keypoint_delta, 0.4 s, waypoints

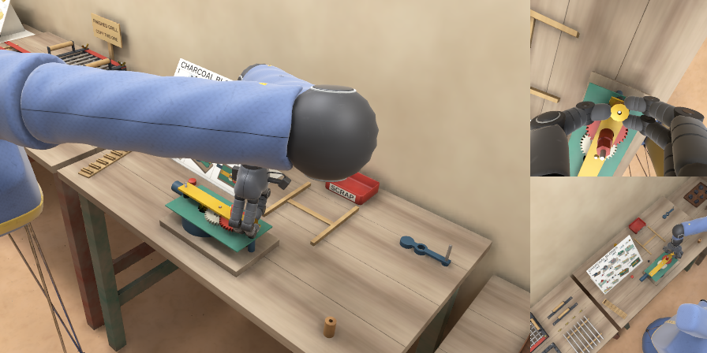R -1 791 962, 1 100 0, -37 0 -93, 16, tips 0 -21 157, 15 17 159, -15 17 159. Base. Camera 889, 2 56 83, 100 -4 0

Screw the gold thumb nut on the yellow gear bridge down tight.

R501499500504501475494501525t500506498i500495498m500495499 B500500500
